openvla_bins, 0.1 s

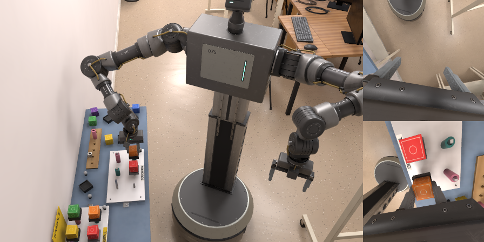R -239 145 1663, -1 72 70, -99 6 -8, 39. L 380 219 1202, -2 72 70, 93 27 -26, 110. Base. Camera 1359, 2 -72 -70

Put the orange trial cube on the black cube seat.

128 128 128 128 128 128 121 128 128 128 128 128 128 255 128 128 128
